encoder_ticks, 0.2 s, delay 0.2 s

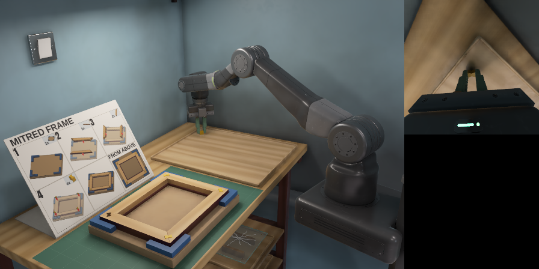R joints 1 74 30 0 76 29, 796 -83 846, 0 0 -100, -51 -86 0, 17. Torso joints 455. Base. Camera -390 1015 1470, 68 -63 -37, -69 -72 -3
2063,2884,2392,2046,2917,2382,17,455,0,0,2048

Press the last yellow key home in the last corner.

2062,2858,2374,2046,2961,2382,0,455,0,0,2048
